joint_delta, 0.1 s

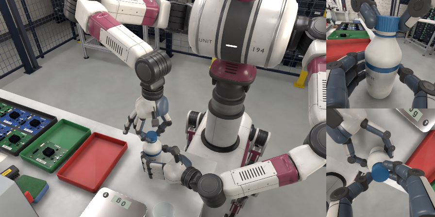R joints 121 38 64 119 98 74 -50, 472 -156 154, 4 -5 -100, 60 -80 6, 25, tips 0 -22 143, 23 12 145, 0 20 146, -23 78 145. L joints 71 16 85 71 -18 -50 -17, 481 -146 67, -34 -93 -17, -94 34 1, 54, tips 0 38 145, 23 -33 147, 0 -34 146, -23 -34 147. Torso joints 181. Camera 949 112 697, -70 -33 -63, -42 91 -1

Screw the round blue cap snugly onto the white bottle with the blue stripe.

R509480483482529497782485t500522490i500485494m500479492r500499500 L501500500501500501501485t500472492i500516497m500516497r500517497
